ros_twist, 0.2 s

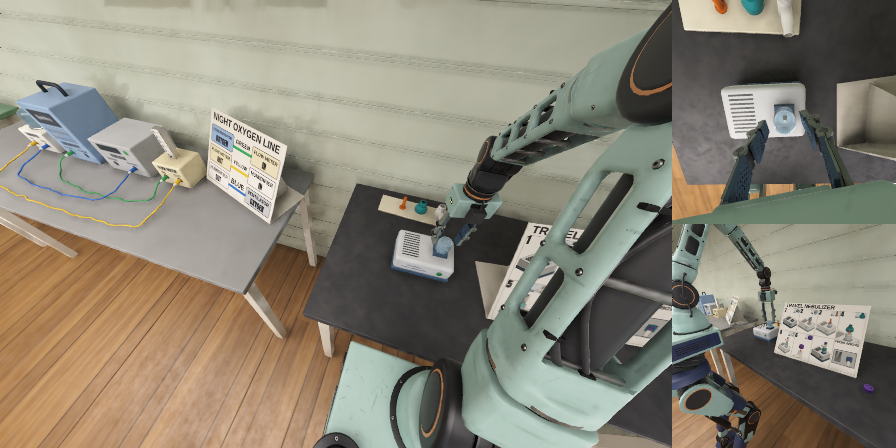R 460 -22 151, 1 -1 -100, 26 -97 1, 56. Base. Camera -9 159 708, 58 20 -79, 32 -95 0

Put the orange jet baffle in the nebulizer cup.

twist: {linear: {x: 0.048, y: 0.036, z: 0.135}, angular: {x: 0.00, y: 0.00, z: 0.00}}
gripper: {position: 0.056}
cmd_vel: {linear: {x: 0.000, y: 0.000}, angular: {z: 0.00}}
